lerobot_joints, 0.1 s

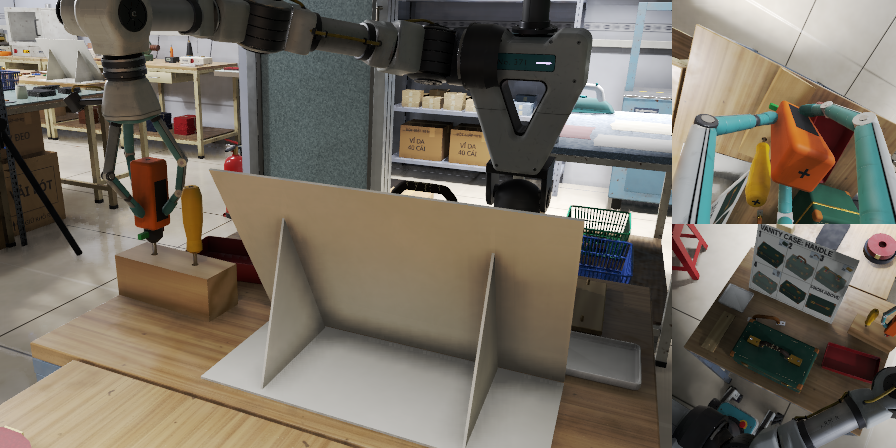R joints 112 42 -112 38 -75 96 -4, 691 -439 930, -9 0 -100, -100 3 9, 35, tips 0 -15 196, 26 13 199, -23 15 199. Torso joints 255. Camera 1371 243 1222, -84 -43 -32, -46 89 1
{"j1.pos": 111.9, "j2.pos": 41.7, "j3.pos": -112.0, "j4.pos": 38.4, "j5.pos": -74.6, "j6.pos": 96.3, "j7.pos": -3.8, "grip.pos": 20, "thumb_x.pos": 0.0, "thumb_y.pos": -14.7, "thumb_z.pos": 196.2, "index_x.pos": 25.8, "index_y.pos": 13.4, "index_z.pos": 199.0, "middle_x.pos": -22.6, "middle_y.pos": 15.2, "middle_z.pos": 198.9, "t1.pos": 255.1}

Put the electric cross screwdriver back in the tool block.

{"j1.pos": 112.0, "j2.pos": 41.6, "j3.pos": -112.0, "j4.pos": 38.1, "j5.pos": -74.5, "j6.pos": 96.6, "j7.pos": -4.0, "grip.pos": 11, "thumb_x.pos": 0.0, "thumb_y.pos": 10.6, "thumb_z.pos": 186.5, "index_x.pos": -13.2, "index_y.pos": -7.1, "index_z.pos": 183.8, "middle_x.pos": 13.5, "middle_y.pos": -6.8, "middle_z.pos": 183.8, "t1.pos": 254.9}
